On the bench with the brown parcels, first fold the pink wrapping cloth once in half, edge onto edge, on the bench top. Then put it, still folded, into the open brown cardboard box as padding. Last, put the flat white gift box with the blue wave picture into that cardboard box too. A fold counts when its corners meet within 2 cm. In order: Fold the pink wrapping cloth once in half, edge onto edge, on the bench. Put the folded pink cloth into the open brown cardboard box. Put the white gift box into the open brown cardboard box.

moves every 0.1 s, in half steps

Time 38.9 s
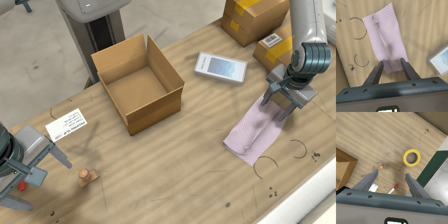C561 R433644287500600500441500419101e357587324 L585688356500600501439499579064e581599439

L423452450499492498497
L431458458499494498500
L449468467500494500500
L470480482
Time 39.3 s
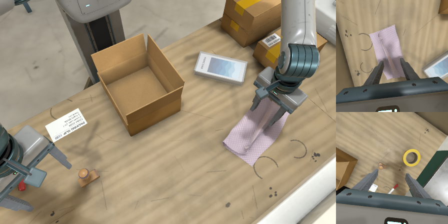C561 R433644287500600500441500419101e357587324 L574682349501600501435500576061e576594432

L487490491498498501500
hold
hold
hold
L499498504
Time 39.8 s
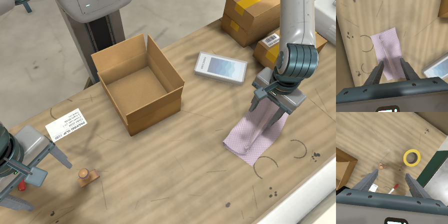C561 R433644287500600500442500419101e357587324 L573681348500600500435500576061e575593431

hold
R501498504
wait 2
L491508498497496497486
R501498504 L480520496491492492460
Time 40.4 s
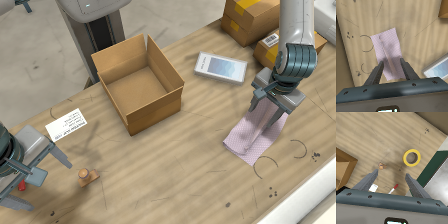C561 R433644287500600500441500419101e357587324 L573682348501600499434501575045e576593431

L466536489485488486460
L457544488480486483477
L457548488480486483500
L464548490483488486500
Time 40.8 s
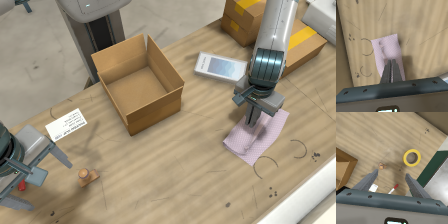C561 R433644287500600500441500419101e357587324 L567689345511599491430514570004e575593431

L477548494489492493500
L489546497
L496540501
L499530502
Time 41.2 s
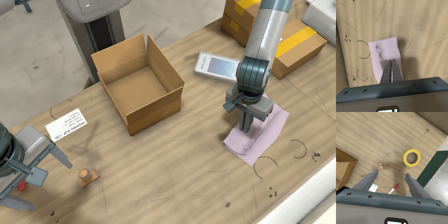C561 R433644287500600500441500419101e357587324 L564698344514598487428519566004e574596429

L499524504
L499522504500500500500
L504514499506500505500
L507506496510500512509
